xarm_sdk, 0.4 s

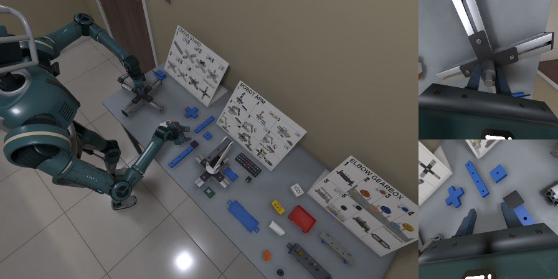R 581 -129 79, 58 25 -77, 10 -97 -24, 56. L 415 225 95, 0 0 -100, -2 100 0, 29. Base. Camera 438 -701 1158, 20 41 -89, 93 -35 5
right.set_servo_cartesian([581.1, -128.9, 79.2, -162.7, -36.0, -4.5])
right.set_gripper_position(430)
left.set_servo_cartesian([415.4, 225.4, 95.3, 179.9, -0.1, -178.6])
left.set_gripper_position(223)
base.move(0.0, 0.0, 0.0)

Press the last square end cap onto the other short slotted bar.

right.set_servo_cartesian([605.9, -178.7, 66.0, -178.4, -54.9, 22.1])
left.set_servo_cartesian([415.4, 225.2, 89.0, 179.9, -0.2, -188.3])
left.set_gripper_position(123)
base.move(0.1, -0.1, 0.0)
